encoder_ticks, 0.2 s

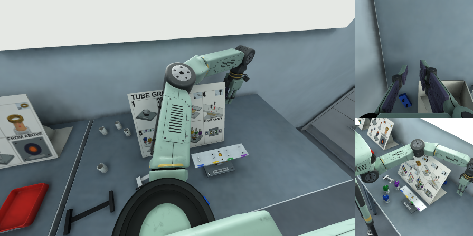R joints 9 108 101 63 69 89 20, 714 -417 98, -1 0 -100, -100 0 1, 28. Torso joints 619. Base. Head -12 48. Camera 233 -17 547, 65 -14 -74, -21 -98 0
2153,3274,3201,2761,2828,3055,2277,28,619,0,0,2048,1910,2594

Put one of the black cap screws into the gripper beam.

2129,3271,3204,2761,2837,3052,2301,28,619,0,0,2048,1910,2593
